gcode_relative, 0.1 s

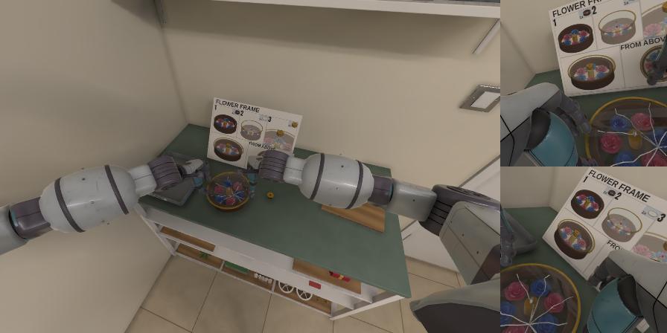R 625 -93 90, 2 19 -98, 100 -10 1, 83, tips 21 -14 152, 22 125 154, 8 54 93. L 643 92 84, -2 -24 -97, -99 10 -1, 40, tips 22 -27 153, 34 -88 155, 9 -88 155. Base. Head -9 48. Camera 127 -13 733, 67 -11 -74, -16 -99 0

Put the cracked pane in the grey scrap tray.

T1 G91 G1 X-0.1 Y0.3 Z-0.3 A0.0 B0.0 C0.0 S83.3
T2 G91 G1 X0.0 Y0.0 Z0.0 A0.0 B0.0 C0.0 S40.4
